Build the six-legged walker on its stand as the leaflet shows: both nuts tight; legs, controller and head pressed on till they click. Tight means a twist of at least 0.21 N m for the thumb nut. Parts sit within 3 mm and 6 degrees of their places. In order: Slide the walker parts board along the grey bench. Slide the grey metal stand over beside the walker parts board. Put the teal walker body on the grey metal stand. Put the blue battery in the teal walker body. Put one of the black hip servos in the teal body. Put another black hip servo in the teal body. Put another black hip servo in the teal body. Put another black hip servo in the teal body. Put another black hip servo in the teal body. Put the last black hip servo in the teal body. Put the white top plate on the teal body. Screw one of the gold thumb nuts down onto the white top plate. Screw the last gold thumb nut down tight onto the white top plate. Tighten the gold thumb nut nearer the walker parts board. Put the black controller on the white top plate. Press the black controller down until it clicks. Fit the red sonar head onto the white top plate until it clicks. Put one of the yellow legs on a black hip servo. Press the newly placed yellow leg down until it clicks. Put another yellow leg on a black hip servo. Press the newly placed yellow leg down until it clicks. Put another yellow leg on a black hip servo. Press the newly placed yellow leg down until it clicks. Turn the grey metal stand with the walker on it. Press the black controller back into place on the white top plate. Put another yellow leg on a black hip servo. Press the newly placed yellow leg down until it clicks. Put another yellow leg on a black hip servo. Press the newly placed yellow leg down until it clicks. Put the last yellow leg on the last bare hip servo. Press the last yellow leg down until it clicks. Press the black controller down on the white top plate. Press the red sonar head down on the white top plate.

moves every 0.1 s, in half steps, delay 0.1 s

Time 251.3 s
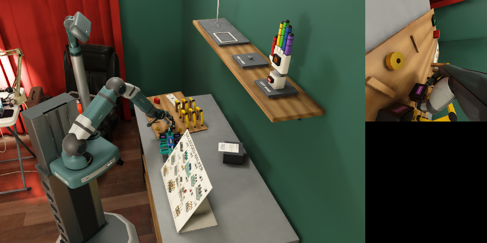C535 R489804673564577500500500600022t514521624i515571625m506545562e421695599

R504498501501520529500t501505499i501496499m500499502
R506500501503522529500t501504499i501497499m500499503
R506500501503524527500t501503500m500499503
R506500501505524525500i500497500m500499503
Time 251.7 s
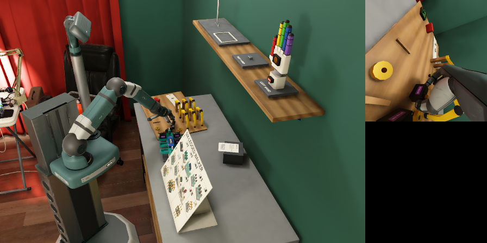C535 R489804673547588493515500599023t514521624i515572625m506544565e422695599

R504498501506526523500t501502500m500500503
R504498501508526524500m500500503
R504500499508526522500i500497500
R506500499508528522500i500498500m500500502
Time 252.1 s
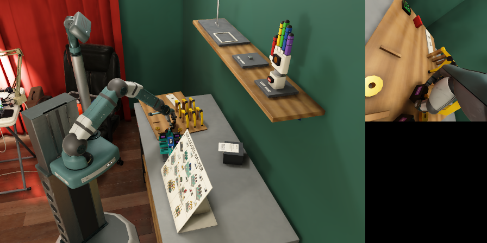C535 R490804673528595490534500594023t515520624i515572625m506544569e423696599

R504500499508528520500
R504498499511528518500
R504500499511528518500t501502500m500500501
R504500499511528516500
